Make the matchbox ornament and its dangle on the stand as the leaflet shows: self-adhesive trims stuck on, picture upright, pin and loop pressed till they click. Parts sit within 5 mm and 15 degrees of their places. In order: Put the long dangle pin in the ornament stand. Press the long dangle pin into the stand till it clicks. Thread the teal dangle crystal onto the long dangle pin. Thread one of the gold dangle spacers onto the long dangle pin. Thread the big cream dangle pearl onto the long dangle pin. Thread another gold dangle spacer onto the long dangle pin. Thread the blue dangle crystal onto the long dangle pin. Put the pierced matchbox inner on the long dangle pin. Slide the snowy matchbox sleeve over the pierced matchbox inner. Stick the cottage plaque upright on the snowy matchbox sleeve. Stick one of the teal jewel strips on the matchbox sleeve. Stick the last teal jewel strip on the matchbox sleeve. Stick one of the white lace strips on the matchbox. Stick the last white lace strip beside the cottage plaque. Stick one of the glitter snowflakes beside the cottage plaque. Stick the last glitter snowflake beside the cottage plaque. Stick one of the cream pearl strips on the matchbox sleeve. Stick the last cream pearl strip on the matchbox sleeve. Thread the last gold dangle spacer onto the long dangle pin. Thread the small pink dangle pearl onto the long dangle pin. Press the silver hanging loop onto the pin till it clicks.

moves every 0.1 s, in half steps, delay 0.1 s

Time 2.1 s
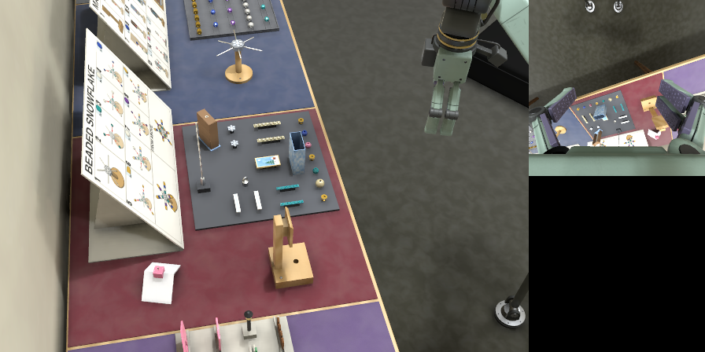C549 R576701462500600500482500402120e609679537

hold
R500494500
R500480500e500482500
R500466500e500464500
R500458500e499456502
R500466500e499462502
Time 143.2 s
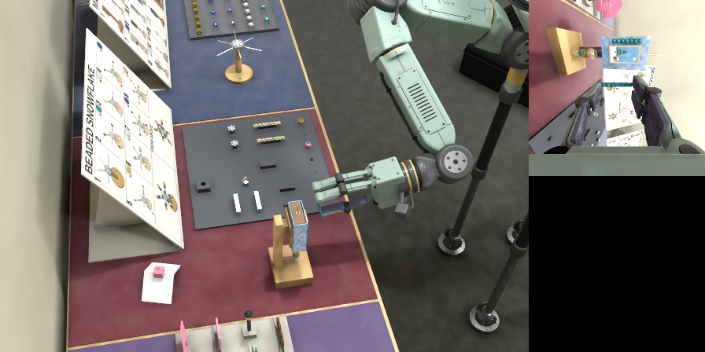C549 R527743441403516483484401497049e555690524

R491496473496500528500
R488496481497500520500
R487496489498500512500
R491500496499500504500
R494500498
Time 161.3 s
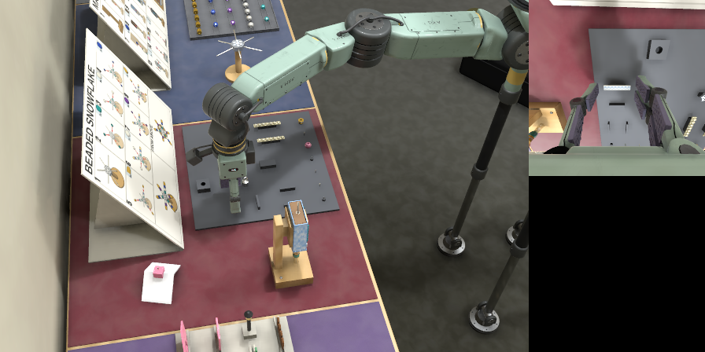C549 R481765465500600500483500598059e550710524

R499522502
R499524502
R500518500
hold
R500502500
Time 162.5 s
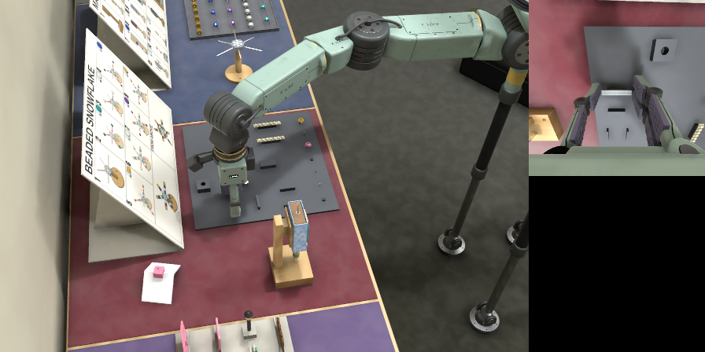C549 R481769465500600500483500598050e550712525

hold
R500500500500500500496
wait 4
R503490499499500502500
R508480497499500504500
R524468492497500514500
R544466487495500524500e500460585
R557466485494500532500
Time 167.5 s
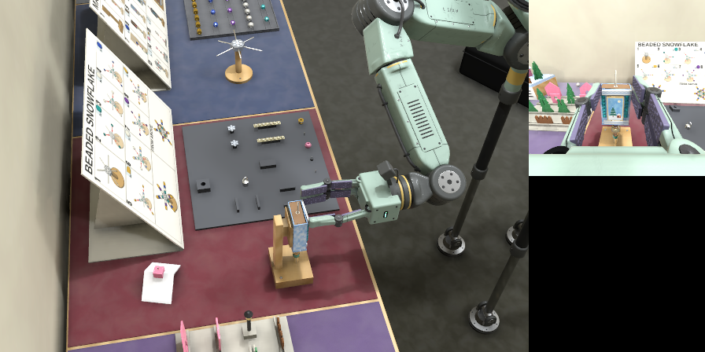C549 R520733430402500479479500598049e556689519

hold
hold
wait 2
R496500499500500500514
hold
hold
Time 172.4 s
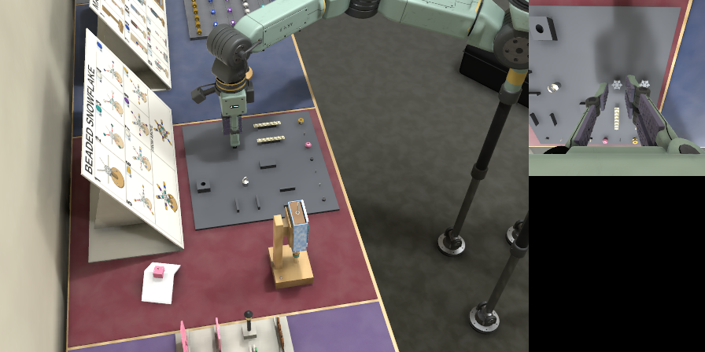C549 R480766510500600500482500598028e552708564

R501522498
R500518500
R500510500
hold
hold
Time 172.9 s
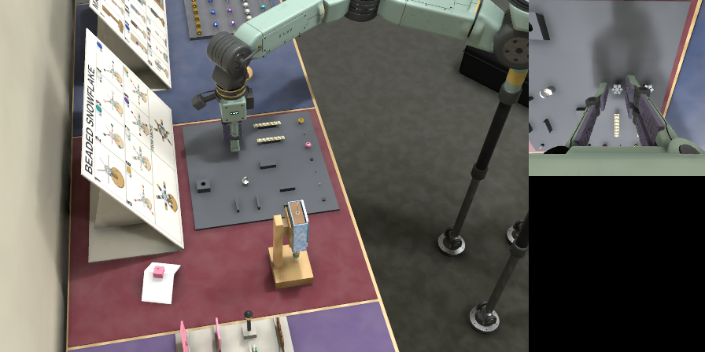C549 R480769510500600500482500598027e552710565

hold
R500500500500502500486
hold
hold
hold
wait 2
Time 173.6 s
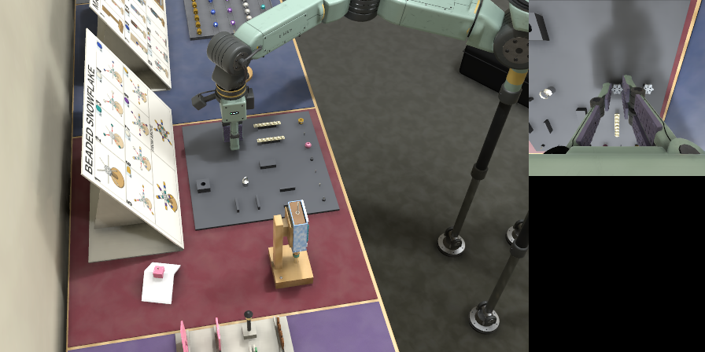C549 R480769510500600500483500599017e552710565

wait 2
R501488496502498501500
R508478490503496503500
R524472471508490512500
R539474453514484518500
R548474437517478523500
R551476434518478526500
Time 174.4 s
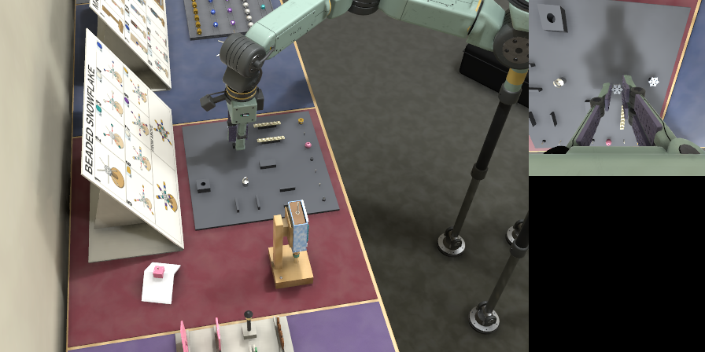C549 R486764502489599507475490596017e554703565

R553478433518478526500
R555478433519476524500
R555478435519476524500
R553476434518478526500
R553478434518478526500
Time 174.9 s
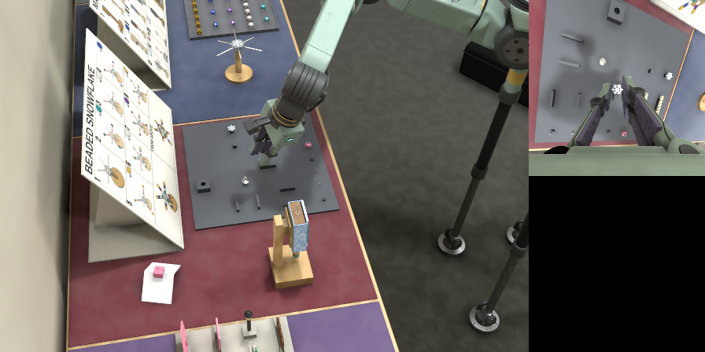C549 R500758485464591518460467586017e554693557

R552478436519478524500
R553478434518476526500e497484439
R553478434520476527500e492504441
R552482436518478526500e494504436
R552480436518478526500
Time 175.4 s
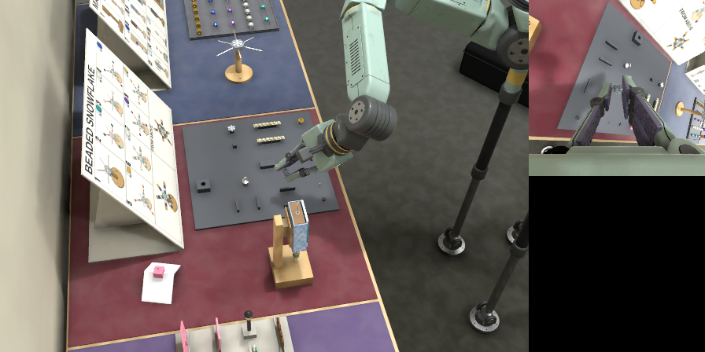C549 R514752468439576522455444569017e554689542

R546480440520478527500
R544484442520478527500
R536488443518478526500
R531490447519478524500
R524492454519476524500
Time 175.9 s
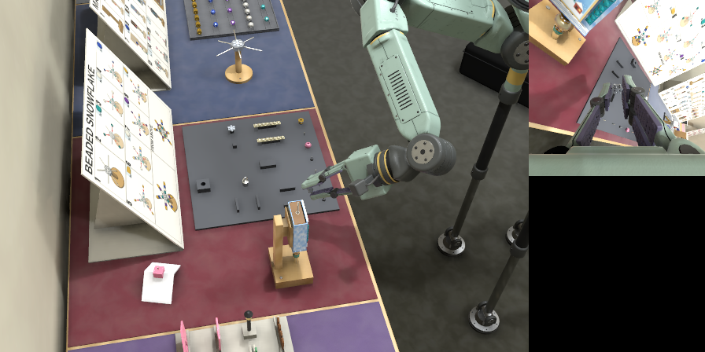C549 R525748453419555519459423550017e557685523

R520494454518476526500
R512498457518476526500
R506500462518478526500
R503502465518476526500
R503502465518476526500
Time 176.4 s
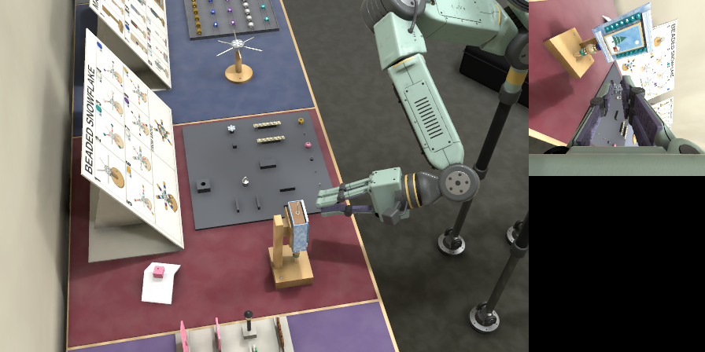C549 R529747442406532508471408528017e561684511

R501502464520476527500
R501502464518478526500
R500504466518478526500
R500504466518478526500
R494502472516480521500
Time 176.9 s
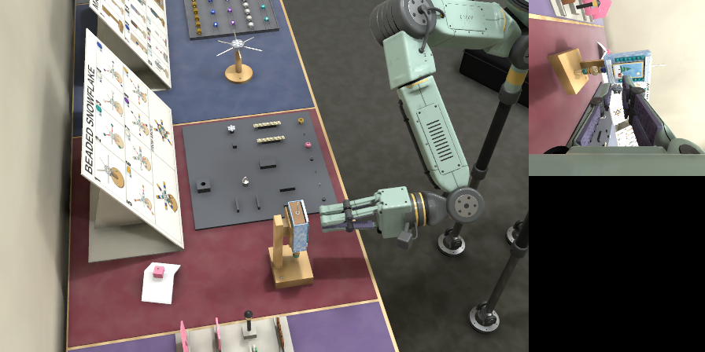C549 R529748432401508491491401507017e564685502

R489500479510486514500
R488500487505492508500
R491502495
hold
R497500501
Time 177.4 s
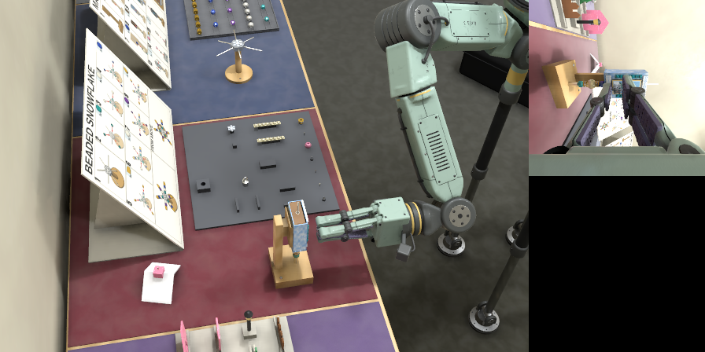C549 R527748428402500482500400500017e565685500

hold
hold
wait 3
R494500498
R488500498
R484500496
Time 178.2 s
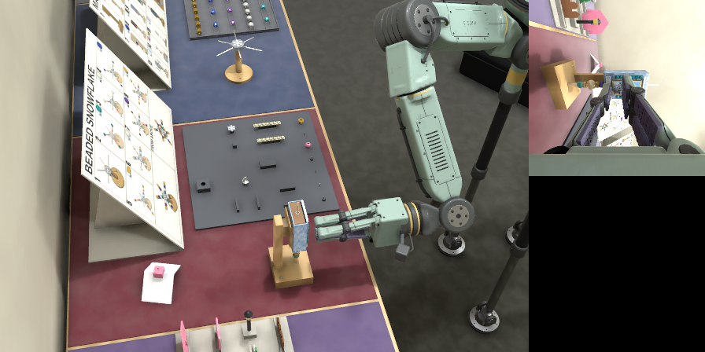C549 R526748428402500483500400500017e564685500

R482500495
R484500496
R488500498e490510509
R492500499e487516512
Re487516512
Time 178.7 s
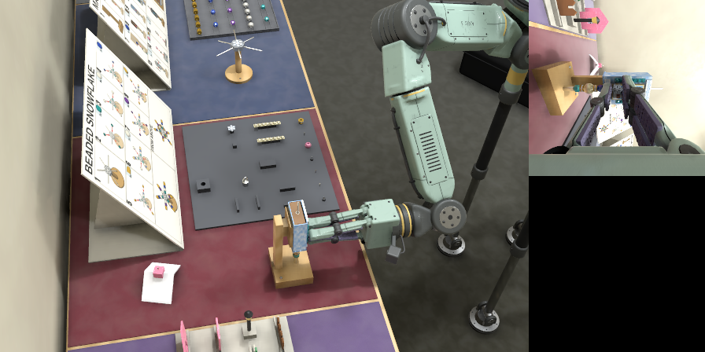C549 R522748427402500483500400500017e563687502

hold
hold
hold
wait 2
R498500499
R496500499
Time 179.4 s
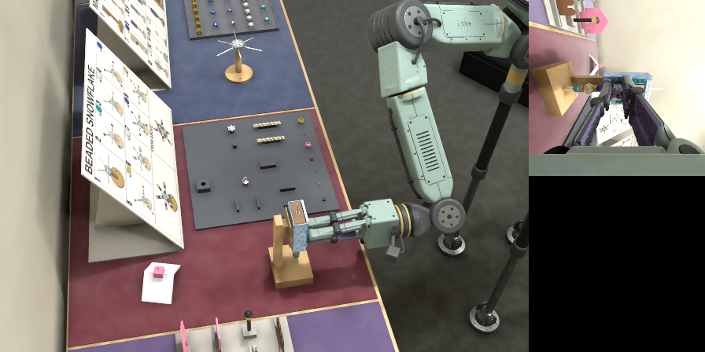C549 R522748427402500483500400500017e562688503

hold
hold
hold
R500500500
hold
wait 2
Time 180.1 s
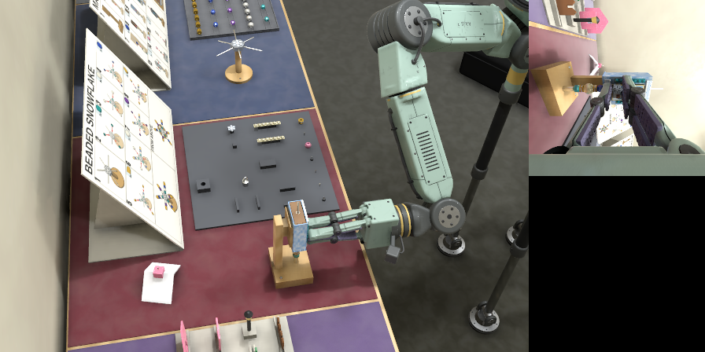C549 R522748427402500483500400500017e562688503

R498500499500500500514
R498500499500500500506
hold
hold
R502500501
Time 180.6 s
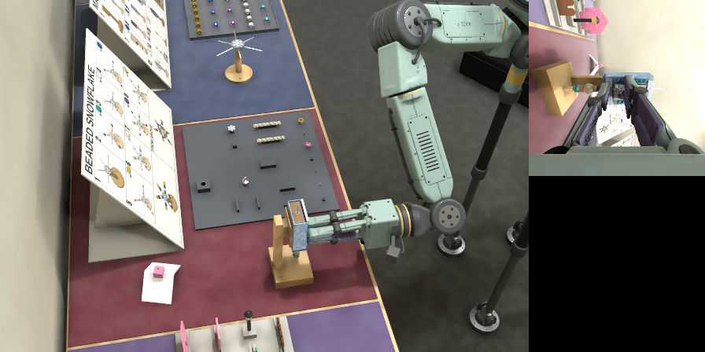C549 R522748427402500483500400500023e562688503

R506500500
R518500505499502497500
R534500513498504495500
R537500520493508491504
R520500531487516482500
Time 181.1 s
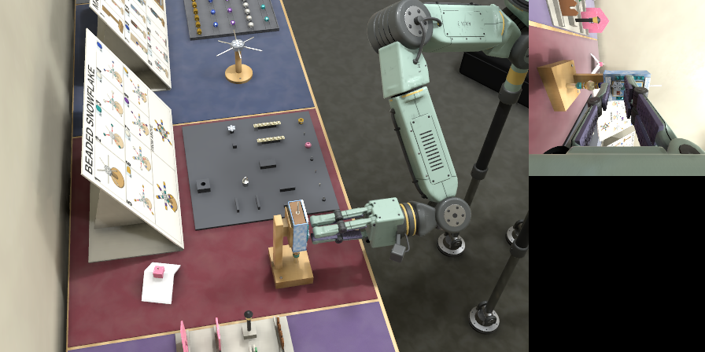C549 R527748429401502484498400501023e562688503

R505500538483520477500
R500498540482524474500
R500498540482524474500
R498500540482524474500
R498500540482522474500
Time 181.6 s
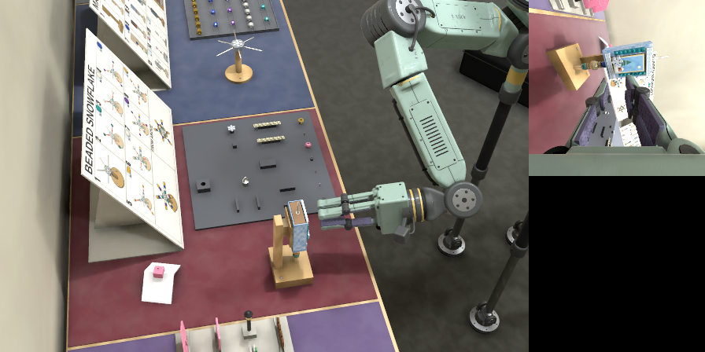C549 R528747439403522501478404519027e558688511

R498500540480524473500
R500498540480524473500
R497500542482524474500
R493502542482522474500
R487504546482522474500
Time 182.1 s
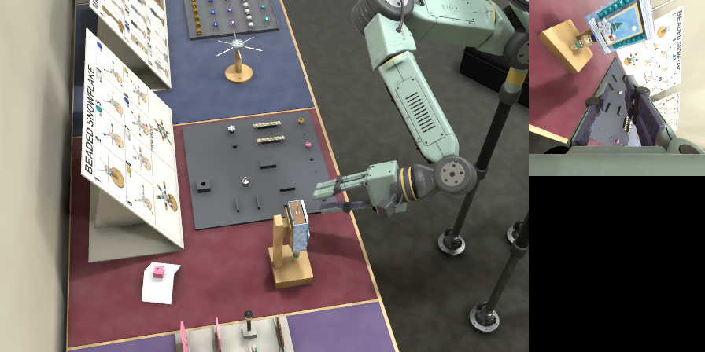C549 R528747449413546515463416540027e555690523

R480506552482524474500
R474508558482524474500
R466512562482524474500
R457514567482522474500
R452516571482522474500
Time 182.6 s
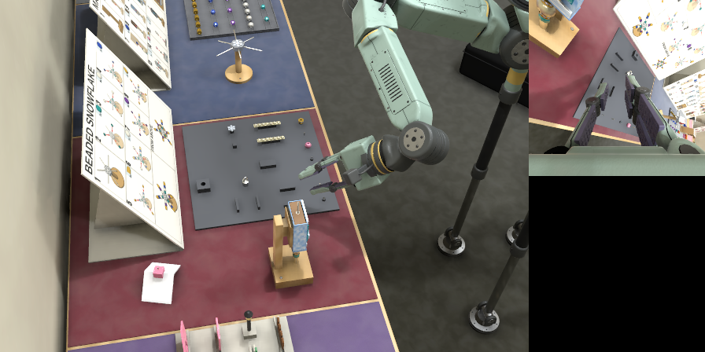C549 R521750464430568522455435561027e552693541

R445520578480522473500
R442520579482522474500
R442522581482524474500
R440520580482524474500
R440522580480524473500
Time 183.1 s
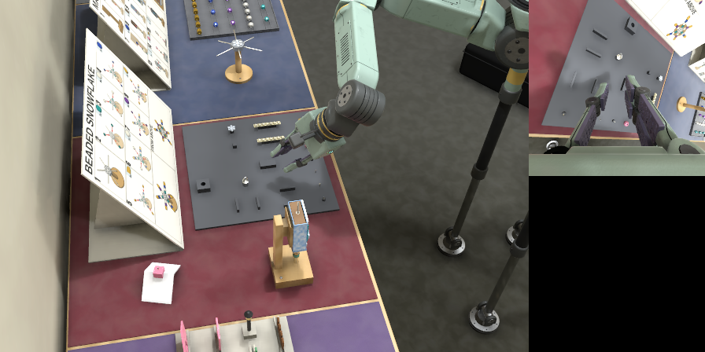C549 R507755484454586521457458580027e553701562

R440520580482522474500
R439522582482522474500
R442520579481522476500
R442520579481522476500
R443518577481522476500
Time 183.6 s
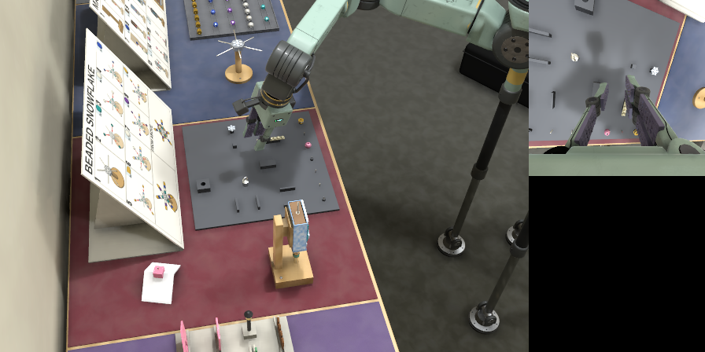C549 R491760505480597512468482593027e555709572

R444518573483522477500
R449516566484520479500
R464514549489514485500
R479508528495508492500
R492502510
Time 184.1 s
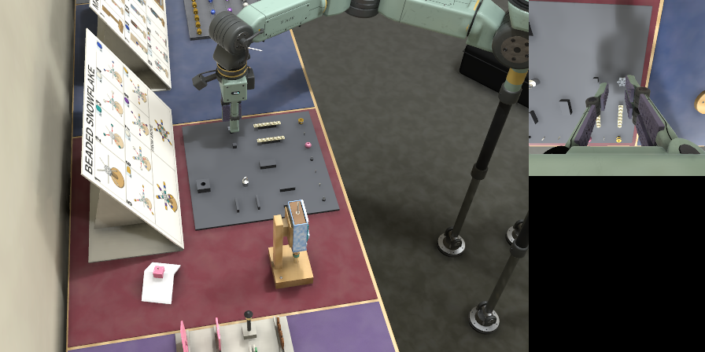C549 R479764521499600500482500598027e554713571

hold
hold
hold
hold
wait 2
R500508500
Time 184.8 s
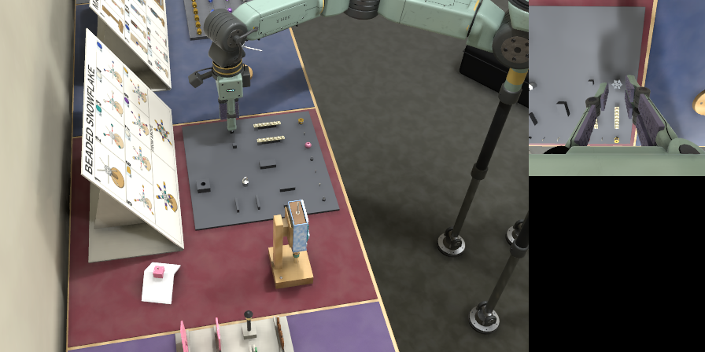C549 R478764522500600500483500598027e554713570

R500514500
R500522500
R500522500
R500516500
R500508500
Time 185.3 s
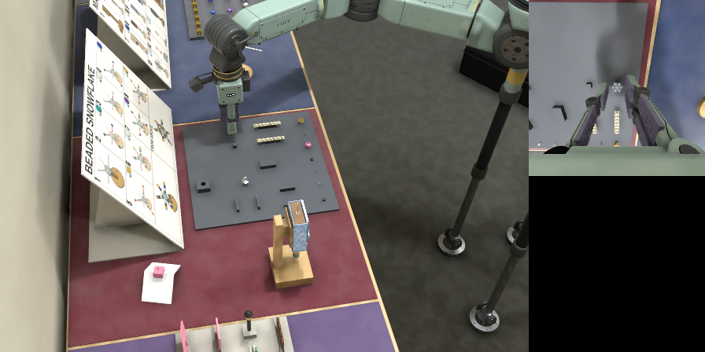C549 R478769522500600500483500598027e554715571

hold
R500502500
hold
R500500500500500500486
hold
hold
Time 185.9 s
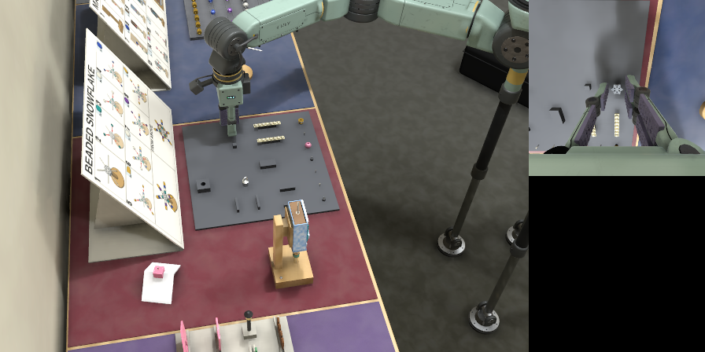C549 R478769522500600500483500598024e554716571

hold
hold
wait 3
R503490497
R509480488503498503500
R524472464508490512500
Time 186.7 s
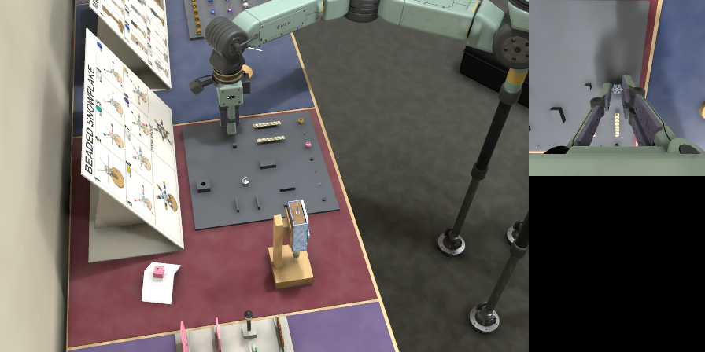C549 R479768521500600500483500598017e554715571

R540472440514482520500e503482508
R551474427517478523500
R552476424519478524500
R556478421518478526500
R556478419518478526500
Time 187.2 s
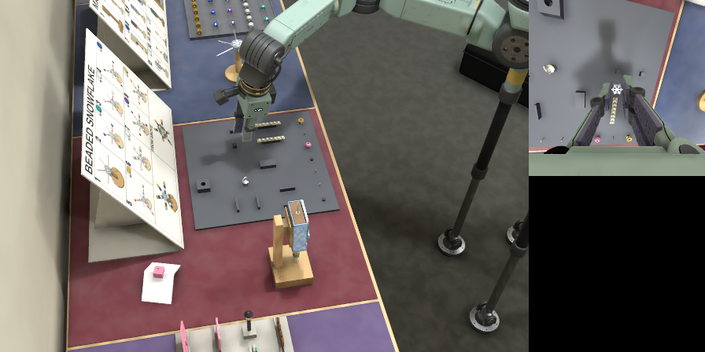C549 R490761505479597512468481593017e555708571

R556478419519476524500
R556478421519476524500
R556478421518478526500
R555478422518478526500
R556478421520476527500e491474428
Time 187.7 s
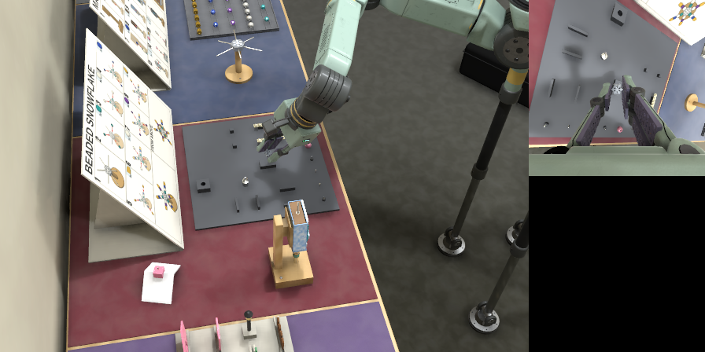C549 R505755484453586520458458580017e553699558

R556480421519476524500
R555480422519478524500
R552478426518478526500
R548480429518478526500
R545480432518478526500
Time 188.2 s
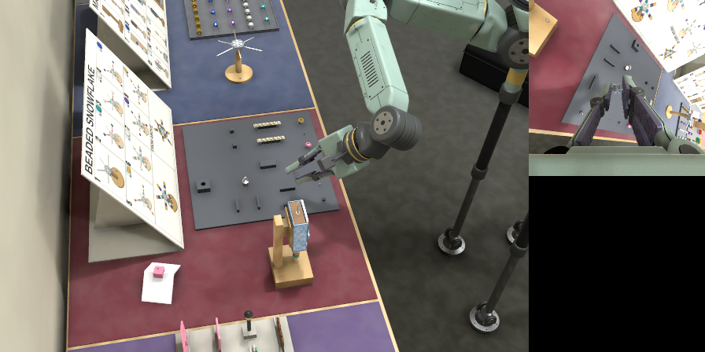C549 R519750464430568521455435562017e552692538

R539482436518478526500
R532482444518476526500
R526484448520476527500
R520484454520476527500
R511486459518478526500
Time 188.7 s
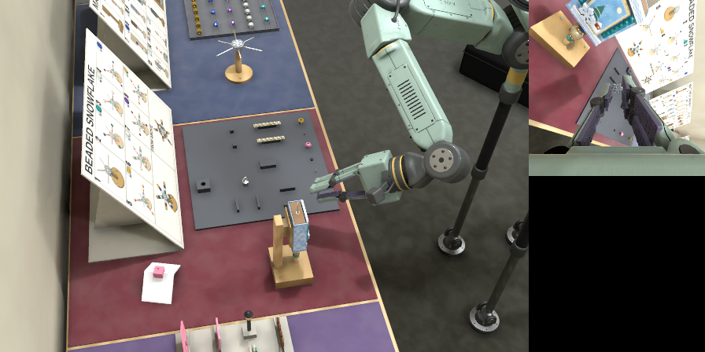C549 R528745449413546515463416540017e556687520

R505486465518476526500
R503486469518476526500
R501486470518476526500
R501486470518478526500
R498486471518478526500
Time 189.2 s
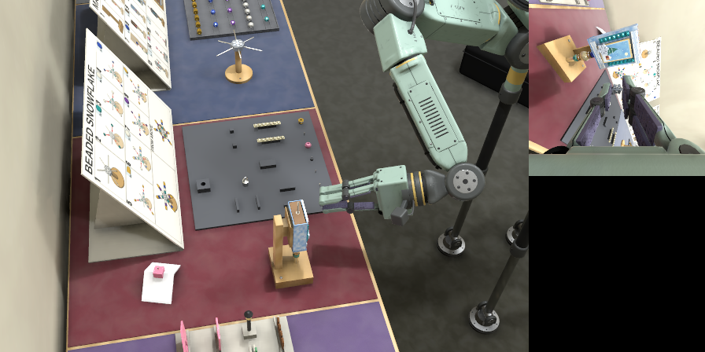C549 R529742440403523501478404519017e560683512

R499486470518476526500
R498488471518478526500
R494490476516482521500
R489492483511486515500
R489494489
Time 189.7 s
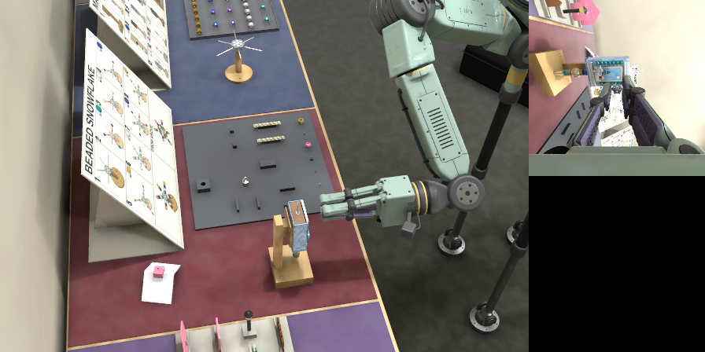C549 R528738433401502485498400502017e563680508

R491498495
R494500500500500500500
hold
hold
R500500500
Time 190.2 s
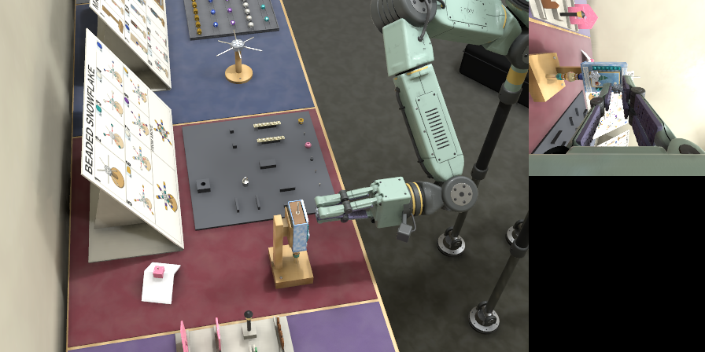C549 R526738432402500483500400500017e563680508

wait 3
R494500498
R488500498
R482502497e493508508
R480502497e489514511
R482500497e487518512
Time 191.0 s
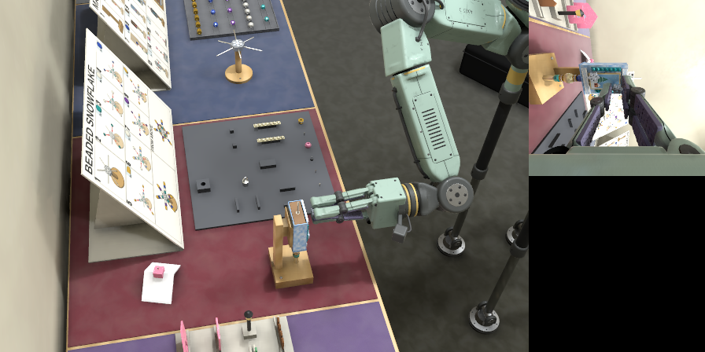C549 R523738431401500483500400500017e562682509

R487500499e489514513
R494500500e493510508
R496500499
hold
hold
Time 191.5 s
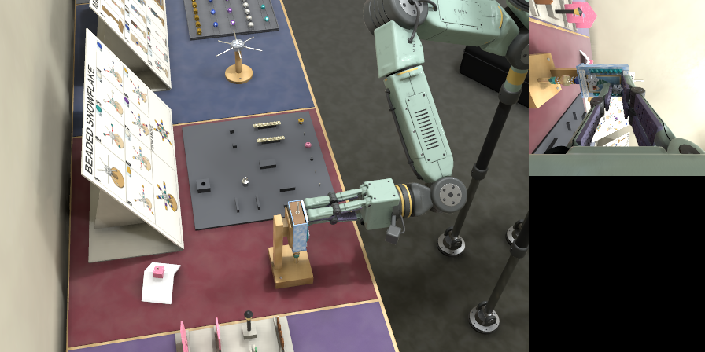C549 R521738431402500483500400500017e560684511

hold
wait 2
R498500499500500500514
R498500499500500500506
hold
hold
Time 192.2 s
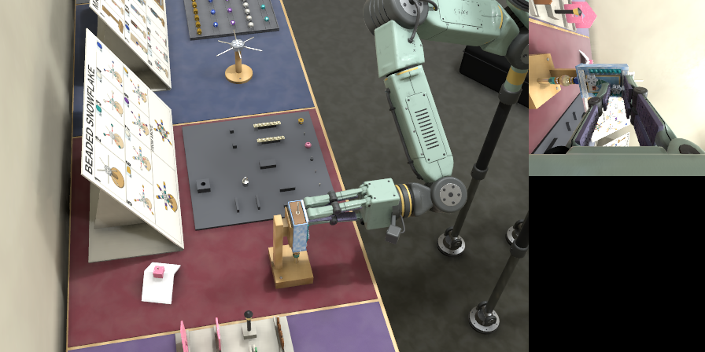C549 R521738431402500483500400500023e560684511

R504502501
R512502502
R524502509501500498500
R537504516501500492500
R531506525503500482540
